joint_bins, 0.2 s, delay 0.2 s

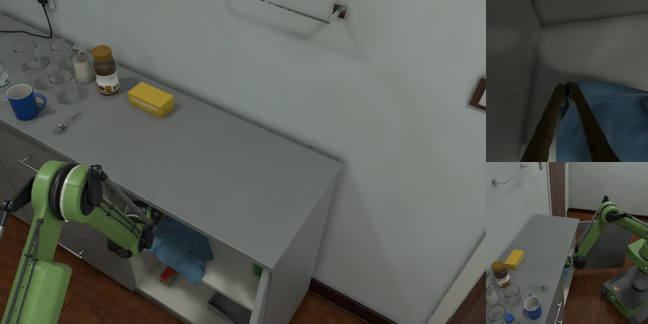R joints 25 59 156 -9 48 14, 830 -405 487, 55 -39 -74, -58 -82 0, 2. Torso joints 25. Camera -288 -367 1893, 67 -18 -72, -22 -97 3

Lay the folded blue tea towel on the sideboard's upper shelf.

129 134 126 128 126 127 1 128
